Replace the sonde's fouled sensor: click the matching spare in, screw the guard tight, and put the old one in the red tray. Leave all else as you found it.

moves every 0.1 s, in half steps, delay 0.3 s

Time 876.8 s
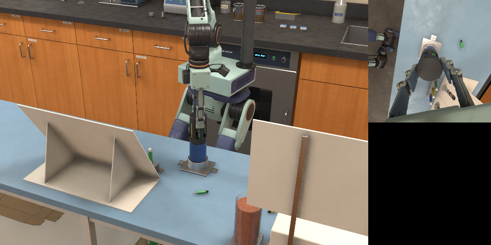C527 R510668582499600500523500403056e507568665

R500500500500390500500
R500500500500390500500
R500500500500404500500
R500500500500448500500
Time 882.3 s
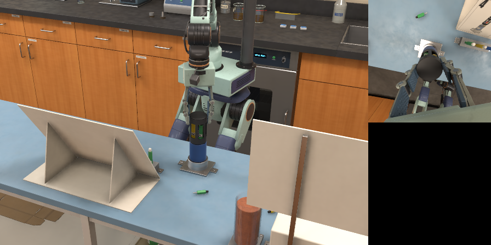C527 R510668582500600500401500487056e515567664

R500500500500392500500
R500498500500390500500
R500498500500390500500
R500498500500390500500
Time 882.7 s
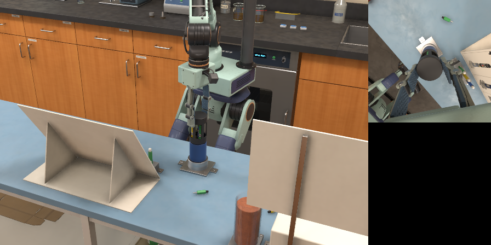C527 R510668582500600500439500421056e510567665

R500498500500390500500
R500498500500390500500
R500498500500392500500
R500498500500392500500
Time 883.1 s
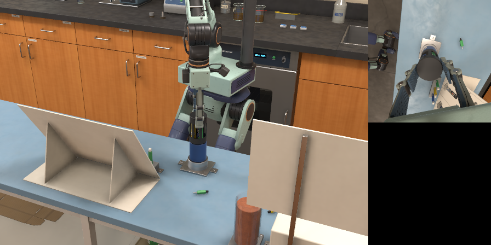C527 R510668582500600500518500402056e505568665

R500498500500392500500
R500498500500390500500
R500498500500414500500
R500498500500458500500
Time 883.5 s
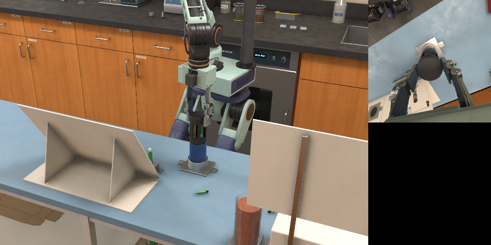C527 R510667582500600499585500448056e499570665

hold
hold
hold
R500496500
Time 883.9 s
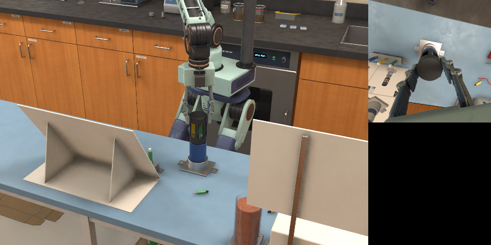C527 R510667582500600499600500505056e495571665

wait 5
R500494502
hold
R500500500
hold
hold
hold
hold
